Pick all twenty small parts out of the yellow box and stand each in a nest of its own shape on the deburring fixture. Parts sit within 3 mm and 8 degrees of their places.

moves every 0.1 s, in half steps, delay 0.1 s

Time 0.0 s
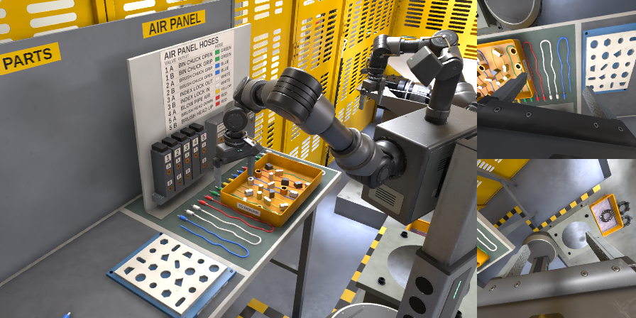C530 R654681692500600500582500557110e704600655 L497673519500600500418500443110e529582467

hold
R500496500 L500496500
R500486500e500486500 L500486500e500486500
R500470500e500470500 L500472500e500470500
R500456500e500456500 L502456499e500456500
R502446499e499450498 L502446499e502450499
R500442500e499448498 L500442500e504448500
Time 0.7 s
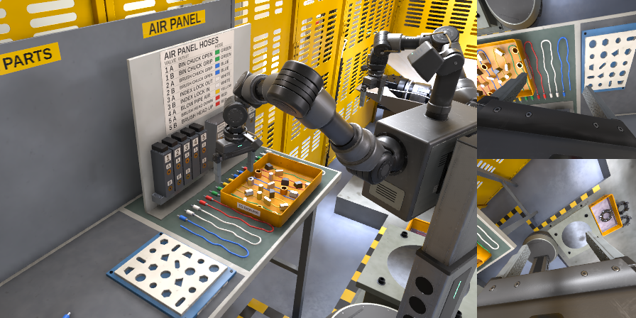C530 R654674692500600500582500557110e703593655 L497667519500600500418500443110e530575467

R500444500e499450498 L500444500e504450500
R500454500e500454500 L500454500e500454500
R500454500e500454500 L500454500e500454500
R500454500e500454500 L500454500e500454500
R500454500e500454500 L500452500e500454500
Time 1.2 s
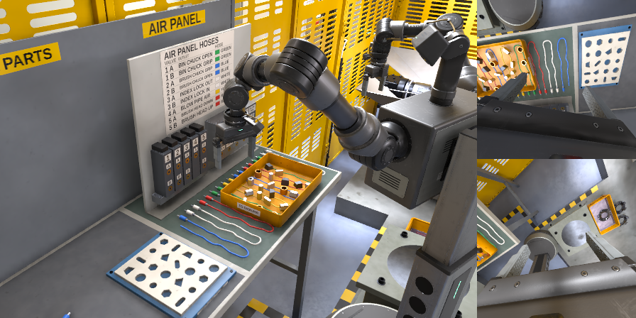C530 R655663692500600500582500557110e703584655 L497655519500600500418500443110e530566467

R502456499e500454500 L500456500e500454500
R502456499e500454500 L500456500e500454500
R500454500e500454500 L500456500e500454500
R500456500e500456500 L500454500e499454498
R500460500e501458502 L500460500e497458499
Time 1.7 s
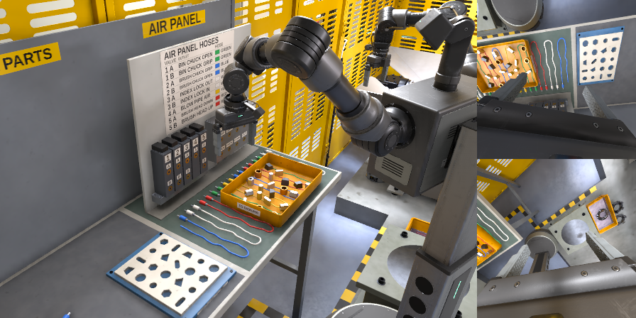C530 R655652692500600500582500557110e703572655 L497644519500600500418500443110e530554467

R500470500e502464504 L502470499e493464499
L502484499e495478498
hold
R500500500
hold
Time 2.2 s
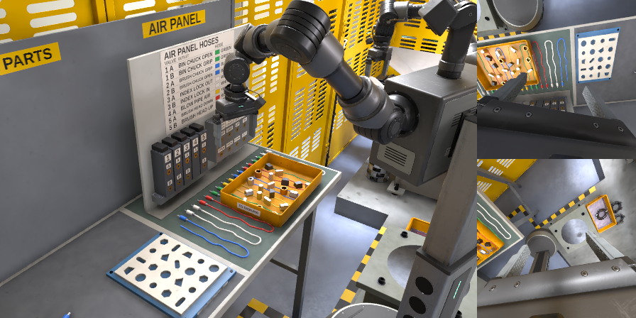C530 R655646692500600500582500557110e704566655 L497638519500600500418500443110e529548467

hold
hold
B500500502
B500500512
B500500528
